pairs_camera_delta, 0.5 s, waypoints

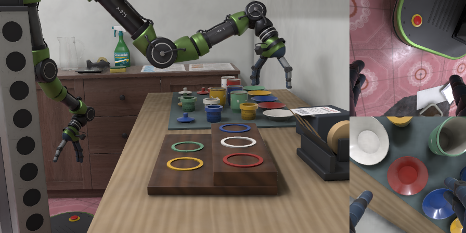R 330 -116 1410, 3 97 23, -72 -14 68, 111, tips 0 -65 146, 12 64 147, -12 64 147. L -498 200 1936, -11 99 -3, -55 -9 -83, 126, tips 0 75 145, 12 -74 147, -12 -74 147. Base. Camera 1114, -3 -97 -23

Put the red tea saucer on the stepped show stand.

R: position x=+4 y=+72 z=+18 grip=+2 thumb thumb_x=+0 thumb_y=-1 thumb_z=+0 index index_x=+0 index_y=+1 index_z=+0 middle middle_x=+0 middle_y=+1 middle_z=+0 | L: position x=+0 y=+0 z=+0 | base forward=+0 left=+0 turn_left=+0.0
